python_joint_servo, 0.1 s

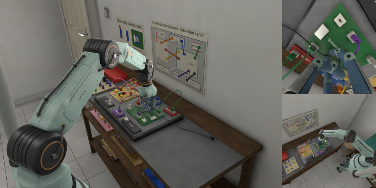R joints -29 54 68 -8 52 -71, 572 303 62, 8 -4 -100, -26 96 -6, 17, tips 0 27 100, 13 2 146, -10 -1 144. Torso joints 320. Base. Camera 0 -605 758, 43 76 -49, 84 -53 -8
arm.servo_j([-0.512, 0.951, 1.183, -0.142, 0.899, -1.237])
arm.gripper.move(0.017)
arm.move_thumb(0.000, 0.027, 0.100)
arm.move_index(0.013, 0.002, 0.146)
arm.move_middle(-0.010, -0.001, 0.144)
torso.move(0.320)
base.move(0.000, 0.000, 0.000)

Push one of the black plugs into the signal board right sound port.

arm.servo_j([-0.508, 0.937, 1.195, -0.142, 0.901, -1.237])
arm.gripper.move(0.002)
arm.move_index(-0.002, -0.001, 0.139)
arm.move_middle(0.004, -0.001, 0.138)
